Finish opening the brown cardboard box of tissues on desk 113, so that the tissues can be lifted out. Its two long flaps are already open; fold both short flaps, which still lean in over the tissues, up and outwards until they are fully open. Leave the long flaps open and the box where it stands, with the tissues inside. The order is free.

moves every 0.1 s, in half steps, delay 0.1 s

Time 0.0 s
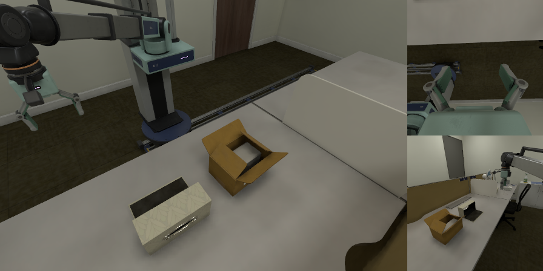C543 R403583352500600500419500441096e406532376

hold
R510500502
R527500504
R555502509
R583504515500498500500
R609504517
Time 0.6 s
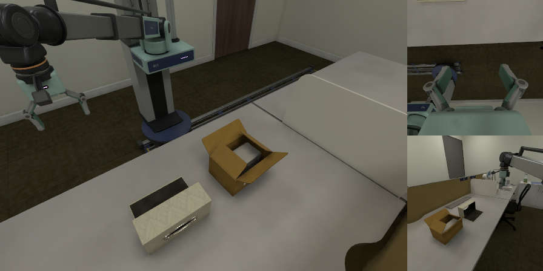C543 R409583353500600500419500441096e409532377

R628504518500498500500
R639508518500498500500
R644510518500498500460
R644512518500498500460
R644512518500498500460
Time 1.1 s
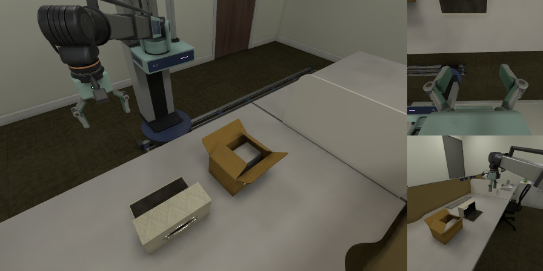C543 R437584357500600500420500440096e433534381

R642510519500498500460
R640508520499498498460
R641510522499498498460
R641516522501498497460
R641522522502498499474
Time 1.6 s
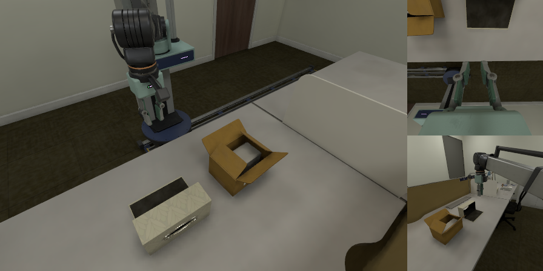C543 R467586361500600500421500439012e460536385

R638526521
R637528522500498500500
R637530522
R637532522499498498500
R638532521
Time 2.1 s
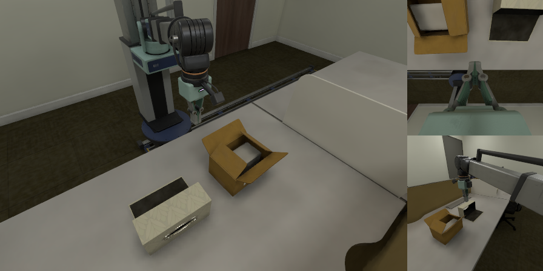C543 R496592366500600500422500438000e486540389

R633532519
R627530516500498500500
R606526511
R582520508
R553512506
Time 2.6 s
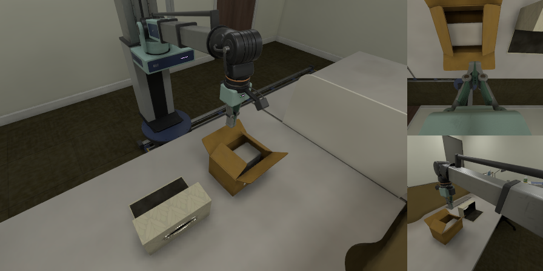C543 R523599370499600500423500437000e510546392

R527506504
hold
hold
hold
R502502499
R506516494
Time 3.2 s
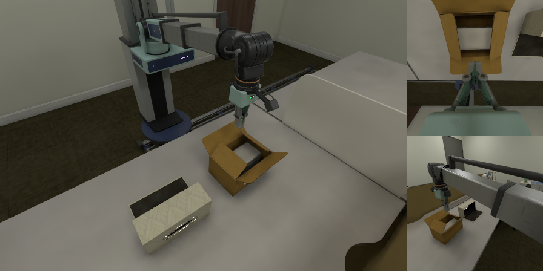C543 R527600370500600500423500437000e517548392

R512534489
R518556479
R520574473
R523584474
R521586480
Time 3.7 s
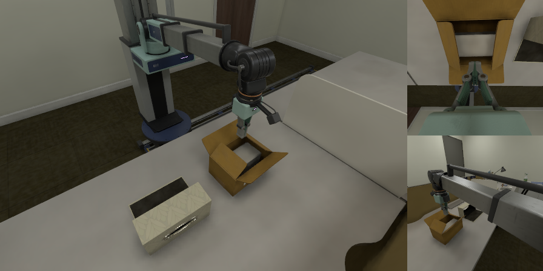C543 R531609367500600500423500437000e519555389

R522578490
R522566499
R527544508500502500500
R531522515
R528500519
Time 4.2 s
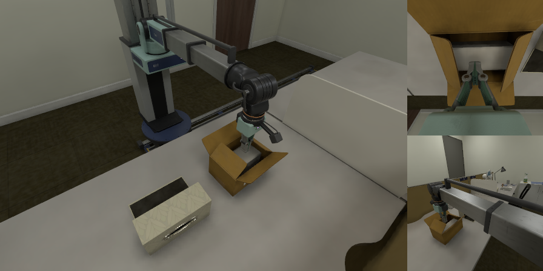C543 R536624366500600500422500437000e523568387

R525484521
R522472520
R523466522
R526466523
R529464525
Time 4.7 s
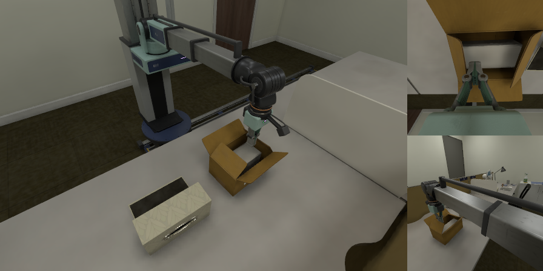C543 R541620370500600500422500437000e528566391

R536468529
R541472535
R547488536
R548504535
R548522535
